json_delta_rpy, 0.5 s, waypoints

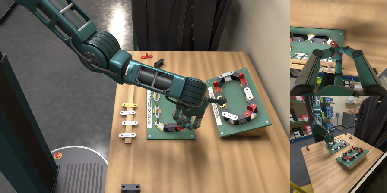R 567 -138 79, -4 9 -99, -51 -86 -6, 1, tips 0 -9 152, 7 4 152, -7 4 152. Base. Camera 398 -681 752, 4 71 -70, 100 -5 1

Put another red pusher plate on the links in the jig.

{"arm": {"position": {"x": -0.4, "y": 30.8, "z": -3.7}, "rotation": {"roll": -0.3, "pitch": -0.3, "yaw": 7.6}, "thumb": {"thumb_x": -1.0, "thumb_y": 8.0, "thumb_z": -4.0}, "index": {"index_x": -6.0, "index_y": -4.0, "index_z": -3.0}, "middle": {"middle_x": 9.0, "middle_y": -9.0, "middle_z": -7.0}}, "base": {"forward": 0.1, "left": 0.0, "turn_left": 0.0}}
